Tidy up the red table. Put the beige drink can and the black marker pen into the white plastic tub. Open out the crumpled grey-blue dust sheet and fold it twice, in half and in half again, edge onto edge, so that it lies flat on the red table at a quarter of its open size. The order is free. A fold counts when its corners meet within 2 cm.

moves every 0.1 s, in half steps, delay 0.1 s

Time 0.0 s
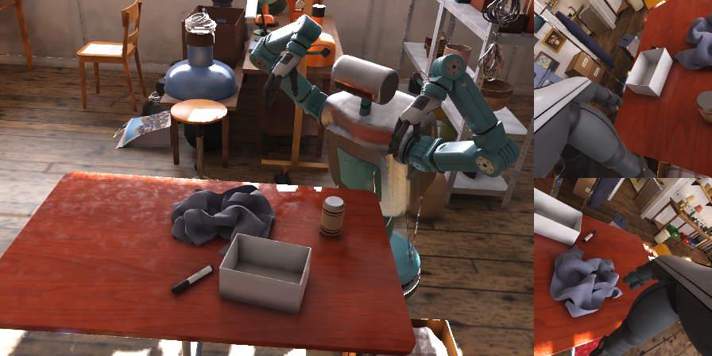C531 R517647620500600500426500432096t515488623i521606624m504606625e502635691 L597647547500600500574500568096t515512623i521394624m504394625e661653547

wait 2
R504504497499500496500
R511508490496500488500
R516512485493502479500e496504503
R523516480491504471500e495504507
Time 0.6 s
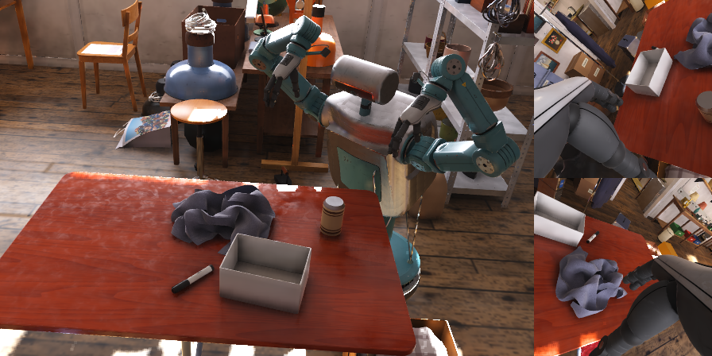C531 R519648618506600498426503432096t515488623i521606624m504606625e502636690 L597647547500600500574500568096t515512623i521394624m504394625e661653547

R530518475490506461500e493506507
R540518471486508452500e491508506
R545514468486512441500e489512508
R551508465487518433500e487514508
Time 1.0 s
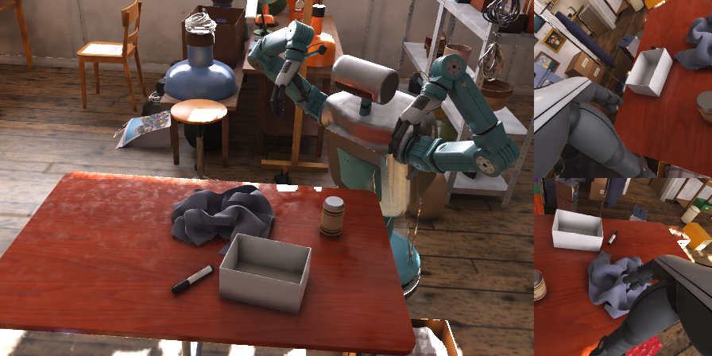C531 R527651613535593489427520435096t515488623i521606624m504606625e500637692 L597647547500600500574500568096t515512623i521394624m504394625e661653547

R553498463487524423500e485516508
R551486463489528411500e484518511
R544470458494534400500e484520511
R529454455500540391500e484520511
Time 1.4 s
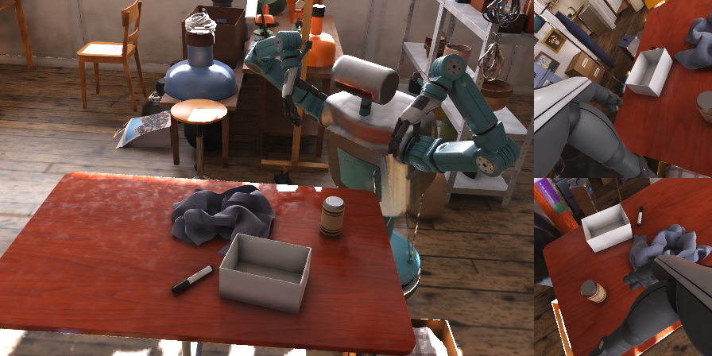C531 R539649604577557472438556445096t515488623i521606624m504606625e497640694 L597647547500600500574500568096t515512623i521394624m504394625e661653547

R508442452505546382500e482522513
R479432449512552372500e483522519
R446432444518556363500e481528517
R409438442521558357500e483526517
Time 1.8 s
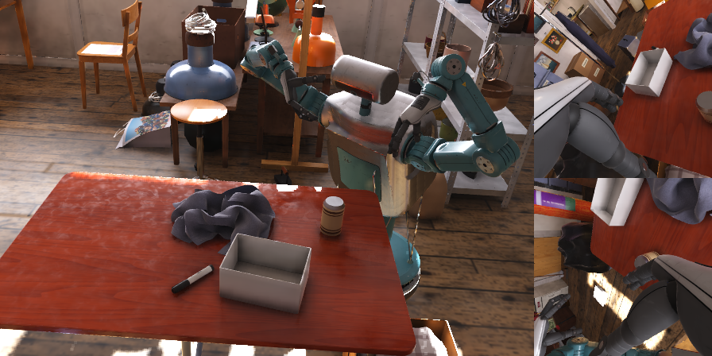C531 R539633592580484442491592463096t515488623i521606624m504606625e494644696 L597647547500600500574500568096t515512623i521394624m504394625e661653547

R374454446524560350500e481530519
R338480451527560344500e483528519
R312514464529560339500
R296554479527562340500
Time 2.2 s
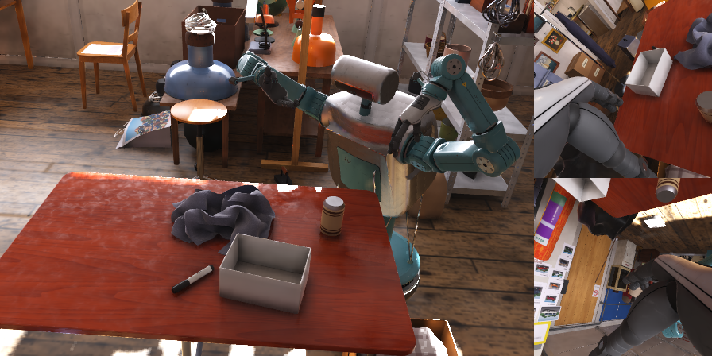C531 R507624580502447415570561464096t515488623i521606624m504606625e490650699 L597647547500600500574500568096t515512623i521394624m504394625e661653547

R297582499519564343500
R317582512509564357500
R349560521499560381500
R381540526492558400500e488528488
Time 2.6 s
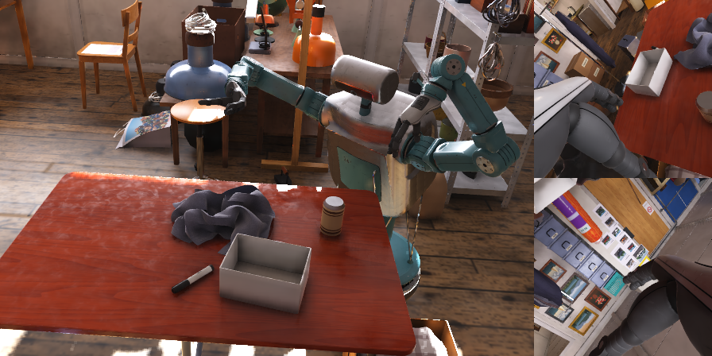C531 R464642581429499429570480431096t515488623i521606624m504606625e488656703 L597647547500600500574500568096t515512623i521394624m504394625e661653547

R402542530489556411500e487532482
R417554536492552414500e487532484
R433564539495548418500e491526483
R452572544499544421500e492526485
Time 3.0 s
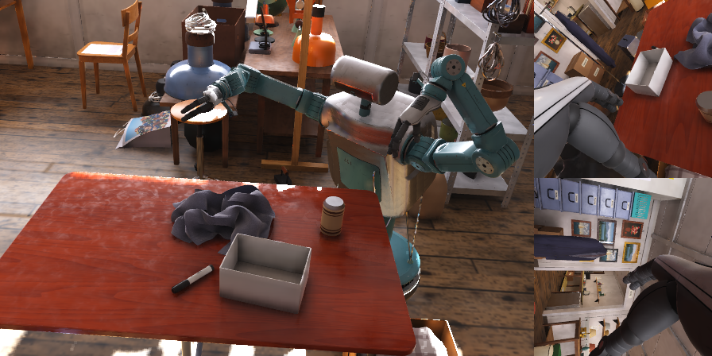C531 R443654589422547458512446417096t515488623i521606624m504606625e485662700 L597647546500600500574500568096t515512623i521394624m504394625e660653547

R469578544502542425500e492528485
R482580541503538431500e492528485
R497572541506534436500e494524489
R507564541507530444500e497516492
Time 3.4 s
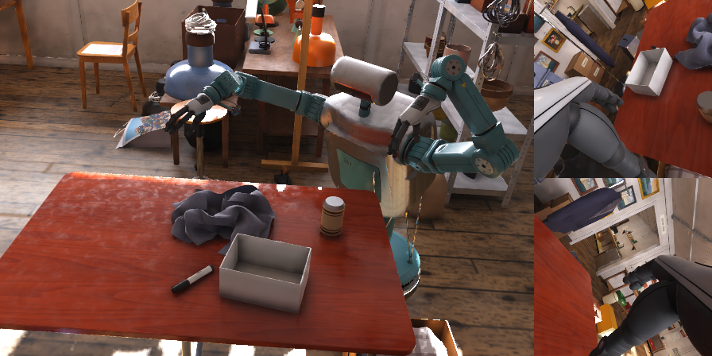C531 R439672599449583478460454420096t515488623i521606624m504606625e483668697 L597647546500600500574500568096t515512623i521394624m504394625e660653547

R512560537508526450500e497516492
R513552530509522456500e497518492
R517542528508516462500
R516532522507514470500
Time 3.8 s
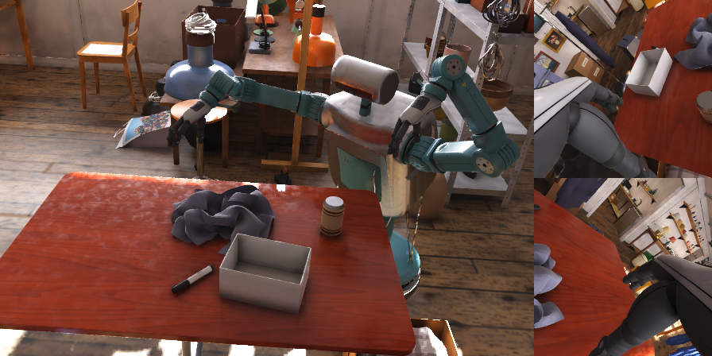C531 R442685607478597489434478428096t515488623i521606624m504606625e482672696 L597647547500600500574500568096t515512623i521394624m504394625e661653547

R513522518506510477500
R510516513503506483500
R505510507503504491500
hold
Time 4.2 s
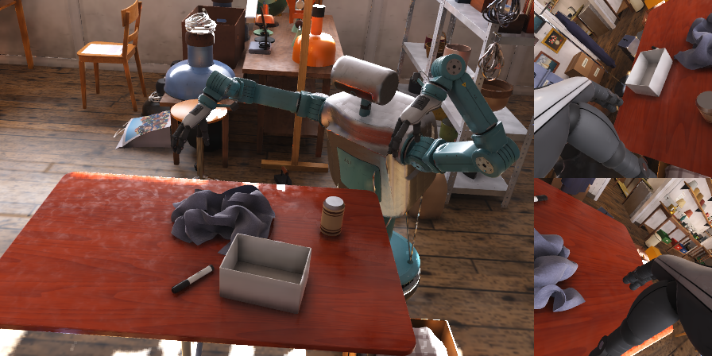C531 R446689611493600494427491432096t515488623i521606624m504606625e482673695 L597647547500600500574500568096t515512623i521394624m504394625e660653547

hold
hold
L498502500m500501500
L487518506t500498501i500502501
L471536511t500492502i500505501m500503500
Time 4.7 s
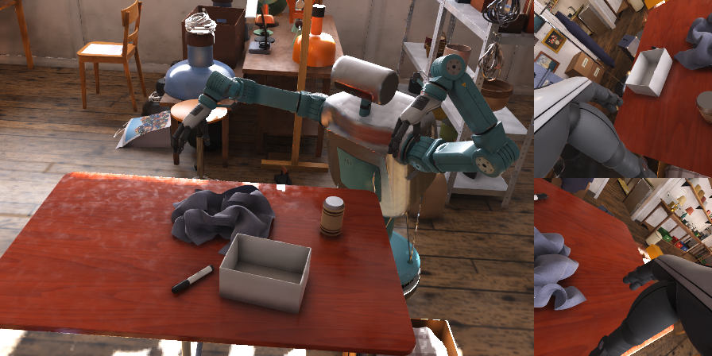C531 R446689611494600494427491432096t515488623i521606624m504606625e482673695 L597647547500600500574500568096t515512623i521394624m504394625e660653547

L454556518t500497501i500502501m500501500
L443570522t500501500i500499500
L439576522
L439578522e484512488
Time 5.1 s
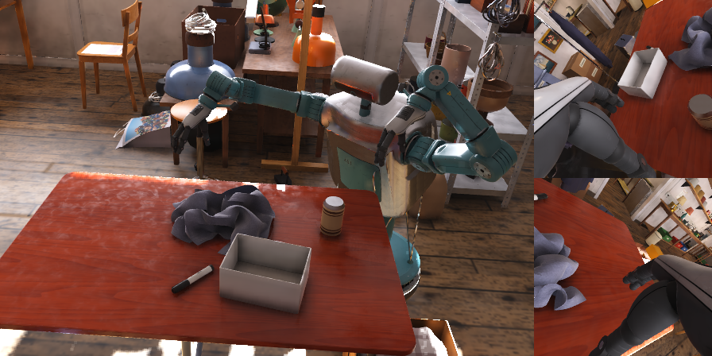C531 R446689611493600494427491432096t515488623i521606624m504606625e482673695 L588658550500600500574500568096t515508624i521397625m504396625e658656545

Re500506498 L437578524e476506490
L437578526e468506489
L437578524
L439578522
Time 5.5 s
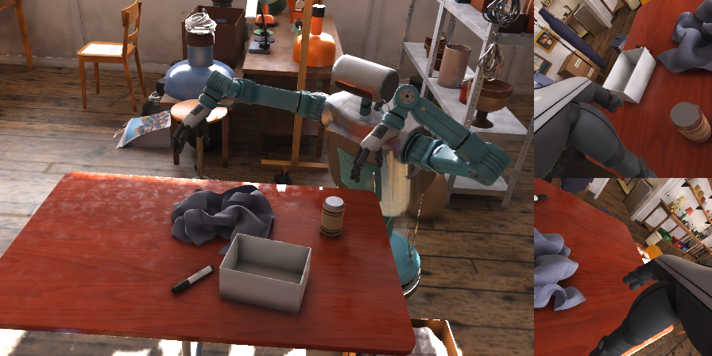C531 R446689611493600494427491432096t515488623i521606624m504606625e482673695 L575675555501600500574500568096t515511624i521397625m504396625e653658543

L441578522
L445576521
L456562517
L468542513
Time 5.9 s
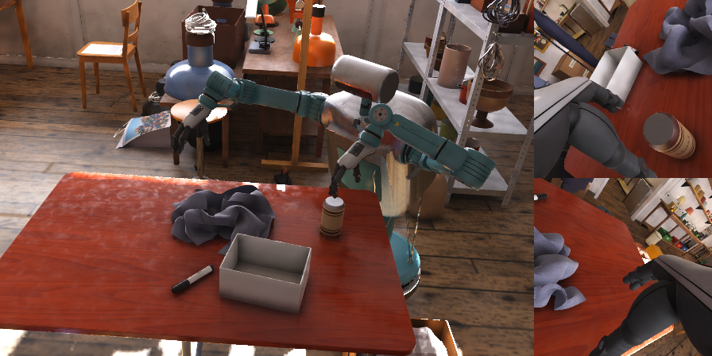C531 R446689611493600494427491432096t515488623i521606624m504606625e482673695 L563691560501600500574499568096t515511624i521397625m504396625e642660540

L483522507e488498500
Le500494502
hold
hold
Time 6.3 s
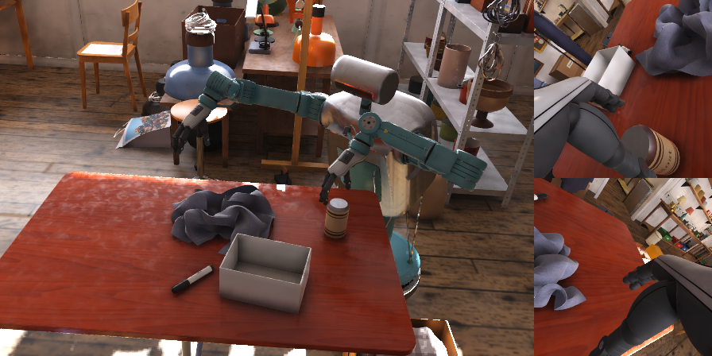C531 R446689611493600494427491432096t515488623i521606624m504606625e482674695 L558697562500600500574500568096t515511624i521397625m504396625e638661540

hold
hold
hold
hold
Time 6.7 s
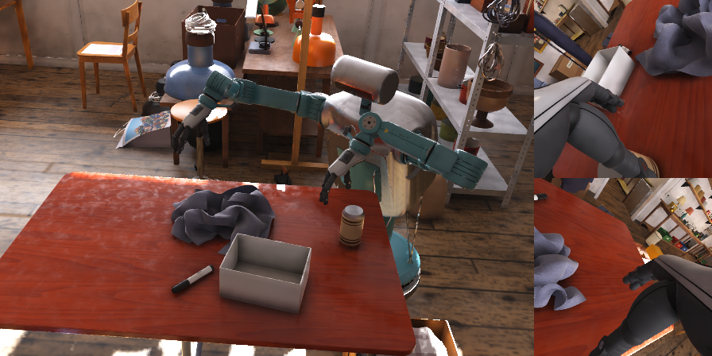C531 R446689611493600494427491432096t515488623i521606624m504606625e482674695 L559697562500600500574500568096t515511624i521397625m504396625e639661540

hold
hold
L520500485
L539500467
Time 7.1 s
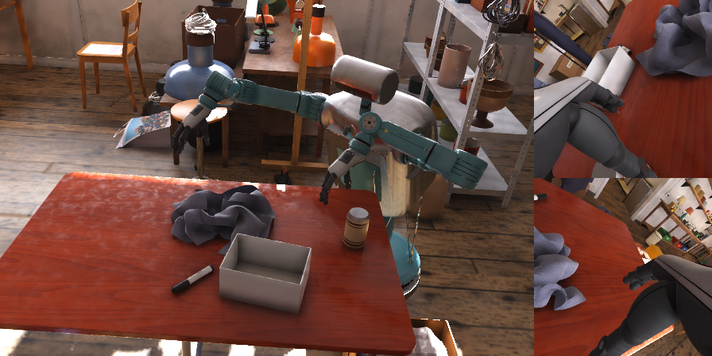C531 R446689611493600494427491432096t515488623i521606624m504606625e482674695 L559697562500600500574500568096t515511624i521397625m504396625e639661540

L559498452
L566502447
L561518452
L547538464
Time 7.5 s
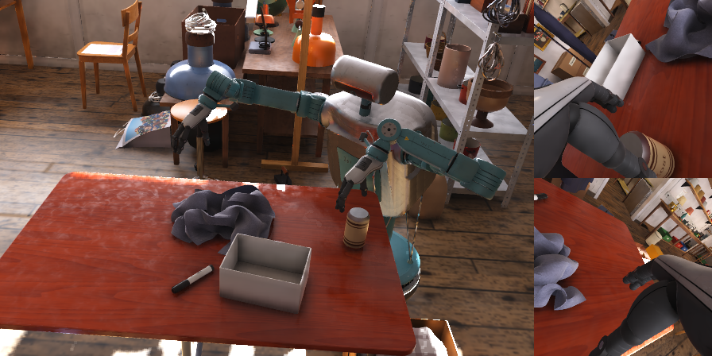C531 R446689611493600494427491432096t515488623i521606624m504606625e482674695 L571697552500600500574500568096t515511624i521397625m504396625e653667540

L525554480
L507562493
L500556500
L500544502
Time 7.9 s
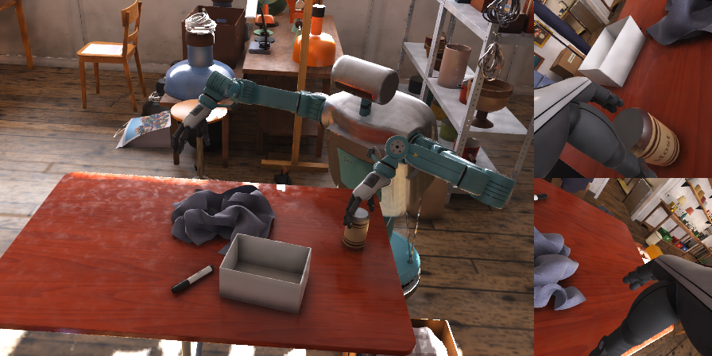C531 R446689611493600494427491432096t515488623i521606624m504606625e482674695 L576709548500600500574500568096t515511624i521397625m504396625e662674540

L500524500
L500508500
hold
L500500500
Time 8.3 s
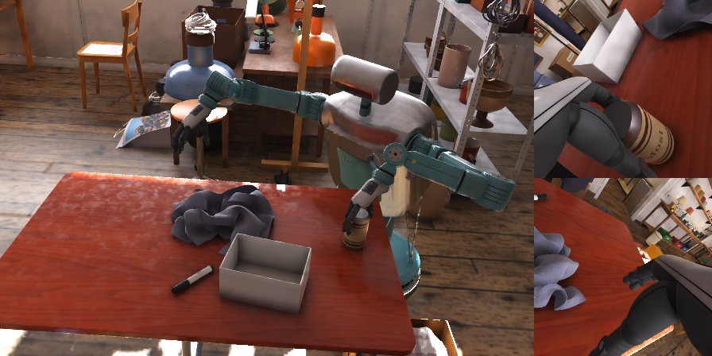C531 R446689611493600494427491432096t515488623i521606624m504606625e482674695 L576713548500600500574500568096t515511624i521397625m504396625e662677540

hold
Lt500493501i500504500m500505500
hold
Lt500494500m500505500
Lt500496500m500505500
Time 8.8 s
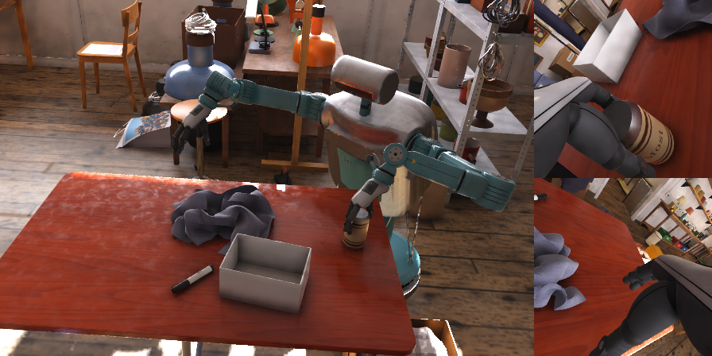C531 R446689611493600494427491432096t515488623i521606624m504606625e482674695 L576713548500600500574500568088t515504625i521403627m504400625e662677540

Lt500496500i500492498m500505500
Lt500495500m500505500
Lt500495500m500505500
Lt500495500m500505500
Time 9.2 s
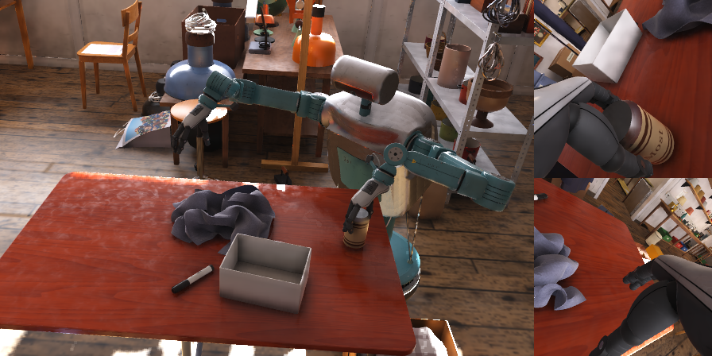C531 R446689611493600494427491432096t515488623i521606624m504606625e482674695 L576713548500600500574500568082t515499624i521398625m504406625e662677540

Lt500495500m500505500
Lt500495500m500505500
Lt500495500m500505500
Lt500496500m500505500
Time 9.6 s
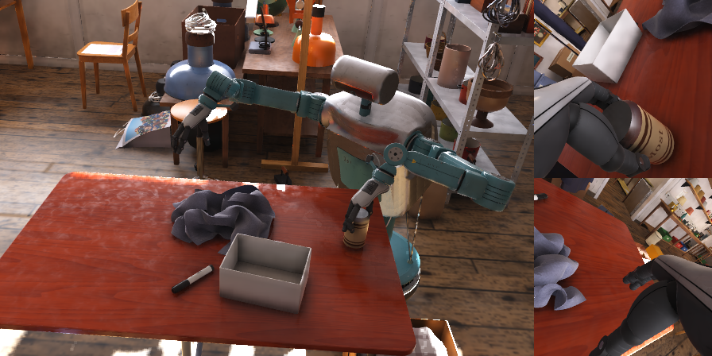C531 R446689611493600494427491432096t515488623i521606624m504606625e482674695 L576713548500600500574500568074t515493624i521397625m504412625e662677540

Lt500496500m500505500
Lt500501500m500505500
Lt499500500m499500500
Lt500493500i500504501m500501500
Lt501486499i500508502m500503499
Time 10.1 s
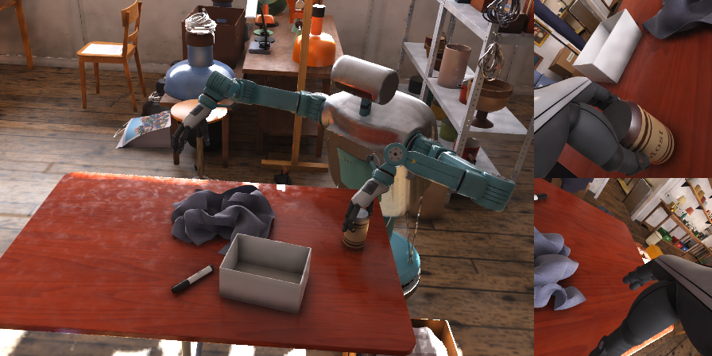C531 R446689611493600494427491432096t515488623i521606624m504606625e482674695 L576713548500600500574500568071t515492624i521397625m504416625e662677540

Lt501482498i500510502m500506499
Lm500507499
Lt500484499m500508499
hold
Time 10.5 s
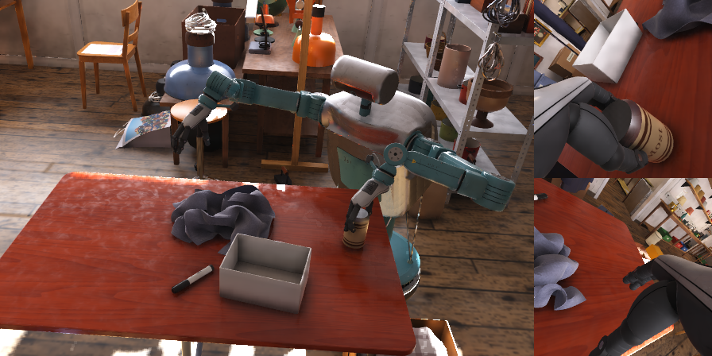C531 R446689611493600494427491432096t515488623i521606624m504606625e482674695 L576713548500600500574500568063t516489624i521405627m504416625e662677540

Lt500483498
Lm501507499
L500498500
L500478500e500484502
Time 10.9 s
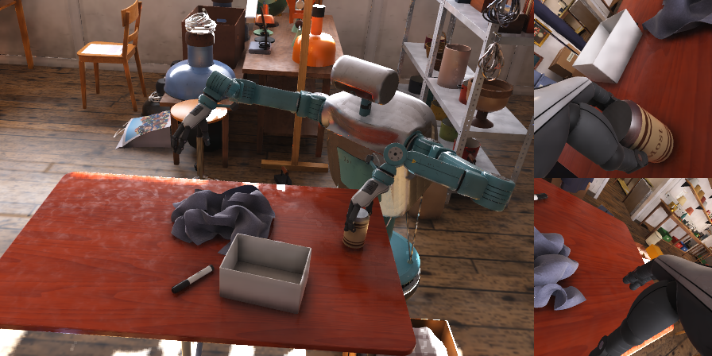C531 R446689611493600494427491432096t515488623i521606624m504606625e482674695 L576713548500600500574500568063t515489625i521406628m504417625e662677540

L500454500
L500428502t501483498m500508499
L498416500
L493408495
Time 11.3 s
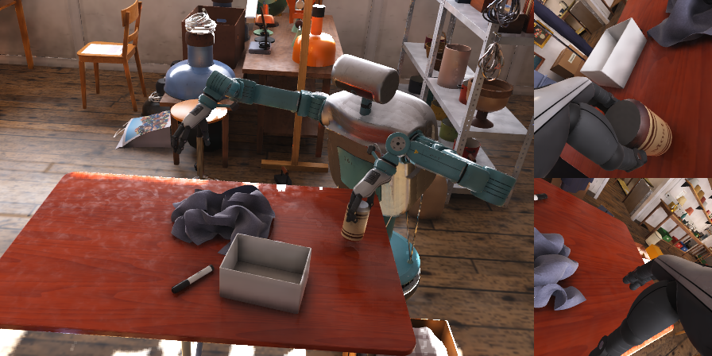C531 R446689611493600494427491432096t515488623i521606624m504606625e482673695 L576703548500600500574500568059t515487624i521408628m504418625e662673540

L488408488498500500500
L478416475498498502500e470462503
L464426463498498502500e464464502
L449444450496500503500e455472499
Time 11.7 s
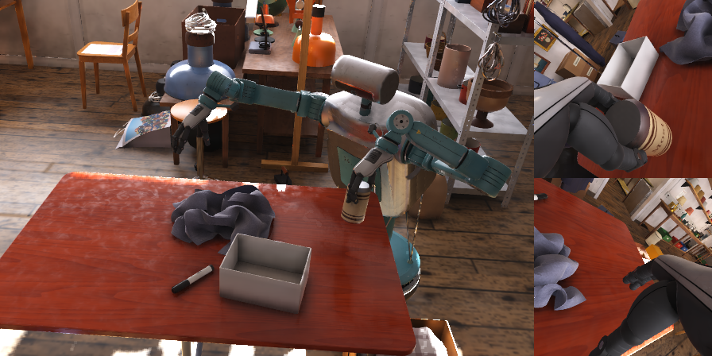C531 R446690611493600494427491432096t515488623i521606624m504606625e482673695 L572685544499600500573501568059t515487624i521408628m504418625e656665541

L440462441495500505500e451484496
L434482432495498505500e451490496
L429494426495498505500e447494497
L427500427495498505500e447500497
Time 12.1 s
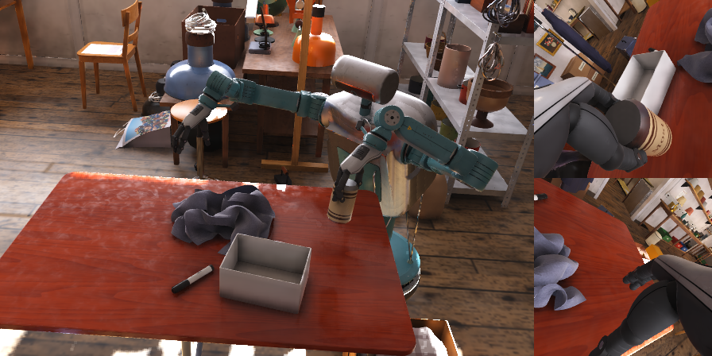C531 R446689611493600494427491432096t515488623i521606624m504606625e482673695 L559678531497600497573504569059t515487624i521408628m504418625e646661540

L429502426495498507500e441502497
L429502426493498507500e441500501
L427504427
L427502427493500505500
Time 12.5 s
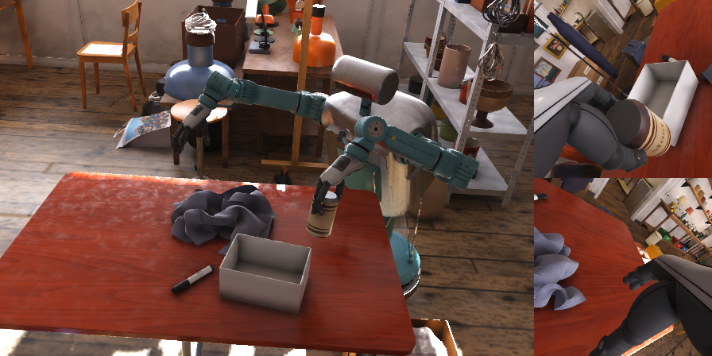C531 R446690611493600494427491432096t515488623i521606624m504606625e482674695 L543678515494600494572508569059t515487624i521408628m504418625e633661540

L427500427493498507500
L429500426493498507500
L430502430
L444500444495500505500
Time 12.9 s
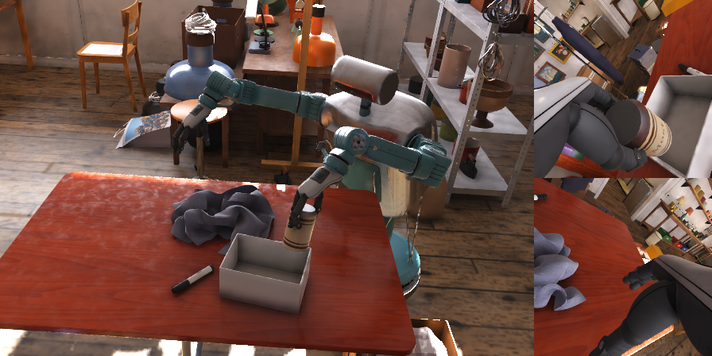C531 R446689611493600494427491432096t515488623i521606624m504606625e482674695 L528679500491599492571512569059t515487624i521408628m504418625e616661543

L459500460
L478498479
L491498493
hold
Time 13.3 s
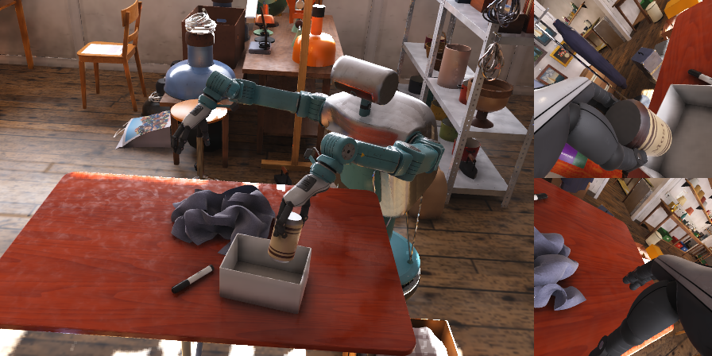C531 R446689611493600494427491432096t515488623i521606624m504606625e482674695 L521679493490599490571514569059t515487624i521408628m504418625e600662550

L500498500498498502500
hold
hold
hold
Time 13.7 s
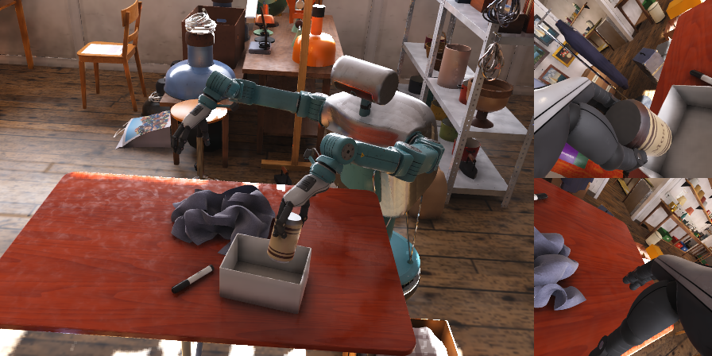C531 R446689611493600494427491432096t515488623i521606624m504606625e482674695 L521679493489599489570515570059t515487624i521408628m504418625e601662550

L507514507508500497500i499500499m501508499
L512534512515500495500
L510558509519498495500
L507572503519498493500
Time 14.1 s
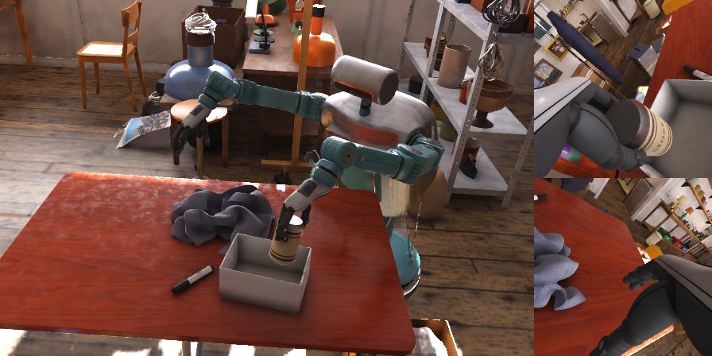C531 R446689611493600494427491432096t515488623i521606624m504606625e482674695 L522685495491600496570509571059t515487624i520409628m504418626e602663549

L500578498515500493500e491526497
L497576494513500496500
L497568492510500496500
L497560494508500497500
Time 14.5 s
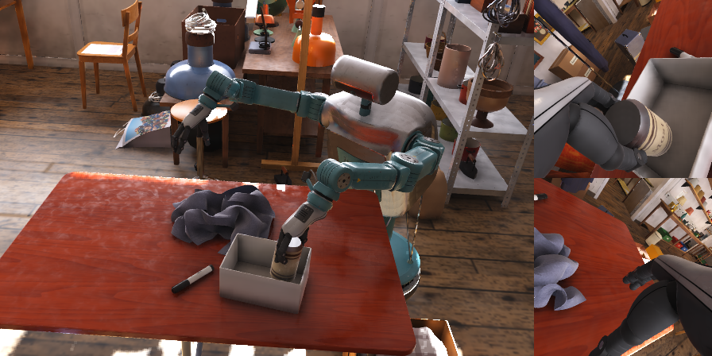C531 R446689611493600494427491432096t515488623i521606624m504606625e482673695 L522701495495600507570498572059t515487624i520409628m504418626e600669548

L499544496504500497500
L500530498
L500516498
hold
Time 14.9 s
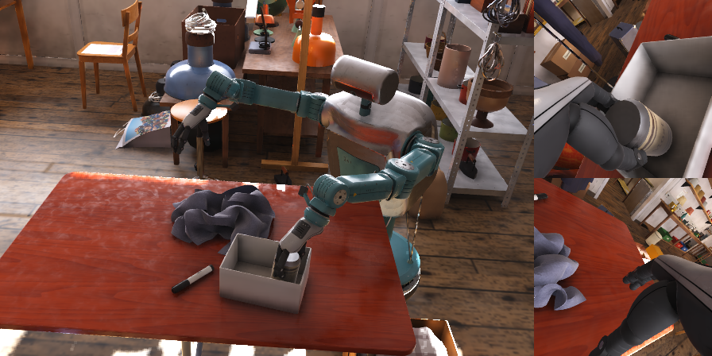C531 R446689611493600494427491432096t515488623i521606624m504606625e482674695 L522710494497600510570495571059t515487624i520409628m504418626e598674548

hold
L500498502
hold
hold
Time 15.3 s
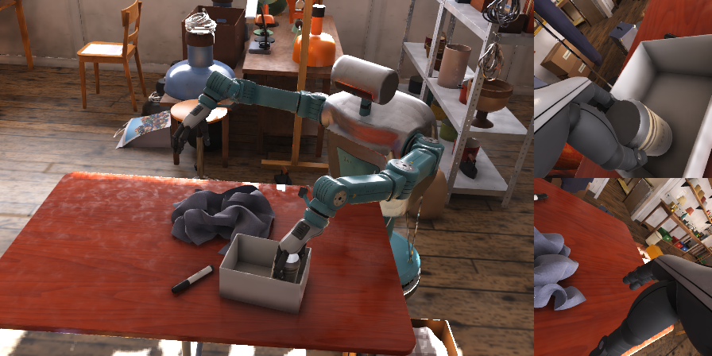C531 R446689611493600494427491432096t515488623i521606624m504606625e482674695 L522711494497600509570495571059t515487624i520409628m504418626e598675548

L500500500t500492500m500504500
Lt499500500m500501500
Lt500501500i500499500m500499500
Lt500501500i500497500m500498500
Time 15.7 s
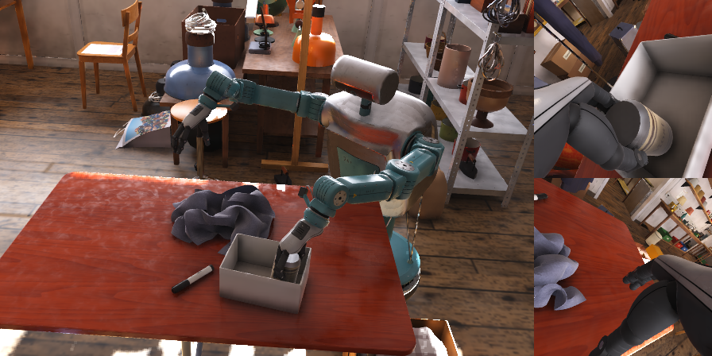C531 R446689611493600494427491432096t515488623i521606624m504606625e482674695 L522711494497600509570495571061t515489625i520409628m504418626e598675547

Lt500501500m500497500
Lt500502500m500497500
Lt500511500i500493499m500489500
Lt500512500i501488497m500489500
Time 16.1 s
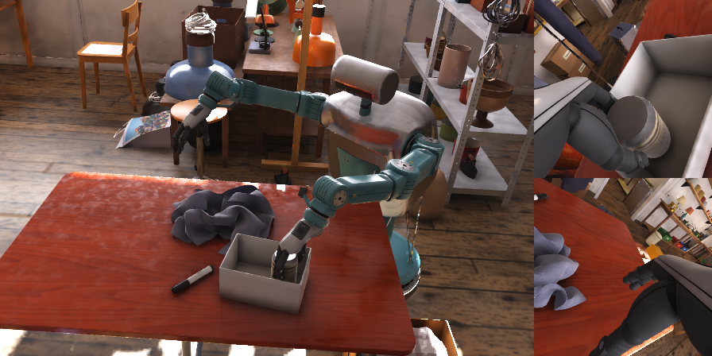C531 R446689611493600494427491432096t515488623i521606624m504606625e482674695 L522711494497600509570495571065t515491625i520408628m504414626e598675547

Li501486496
Lm500497499
Li500497499
hold
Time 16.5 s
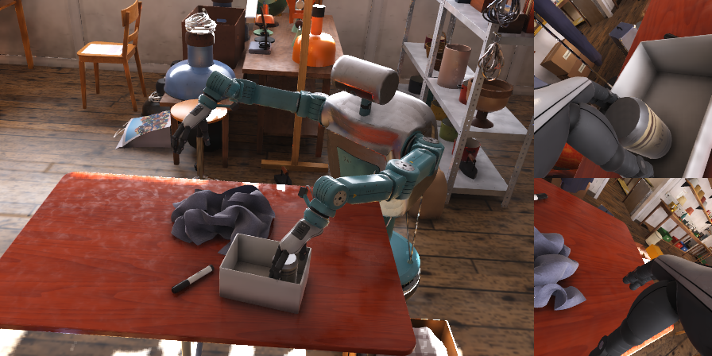C531 R446689611493600494427491432096t515488623i521606624m504606625e482674695 L522711494497600509570495571088t515502625i521393624m504404625e598675547

Li500501501
hold
L500488500i500501500
L500464500494500501500i500501501
